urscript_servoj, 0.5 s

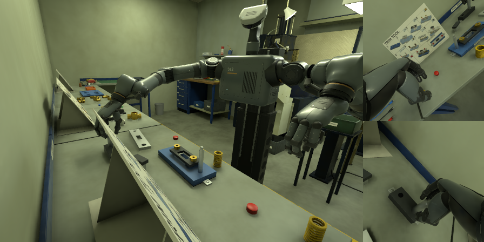R joints 63 54 -65 80 58 -53 41, 742 -230 948, 0 0 -100, 99 10 0, 36, tips 17 21 123, 26 73 125, 6 73 125, -13 40 67. L joints -6 66 19 126 70 -78 10, 491 390 1032, -1 0 -100, -96 27 1, 34, tips 17 -22 123, 26 -72 124, 6 -73 124, -13 -40 67. Torso joints 659. Base. Camera 998 480 1232, -65 -69 -31, -73 68 2
servoj([1.1051, 0.9453, -1.1376, 1.3941, 1.0164, -0.9180, 0.7075]) # right
rq_move(160) # right
set_thumb([0.017, 0.021, 0.123]) # right
set_index([0.026, 0.073, 0.125]) # right
set_middle([0.006, 0.073, 0.125]) # right
set_ring([-0.013, 0.040, 0.067]) # right
servoj([-0.1069, 1.1480, 0.3318, 2.2036, 1.2246, -1.3561, 0.1787]) # left
rq_move(164) # left
set_thumb([0.017, -0.022, 0.123]) # left
set_index([0.026, -0.072, 0.124]) # left
set_middle([0.006, -0.073, 0.124]) # left
set_ring([-0.013, -0.040, 0.067]) # left
set_torso([0.659])
set_base([0.000, 0.000, 0.0000])

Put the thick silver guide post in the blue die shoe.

servoj([1.0779, 0.9222, -1.1480, 1.3692, 0.9859, -0.8827, 0.7170]) # right
rq_move(186) # right
set_thumb([0.017, 0.025, 0.123]) # right
set_index([0.026, 0.070, 0.124]) # right
set_middle([0.006, 0.070, 0.124]) # right
rq_move(165) # left
set_thumb([0.018, -0.022, 0.124]) # left
set_ring([-0.013, -0.041, 0.066]) # left
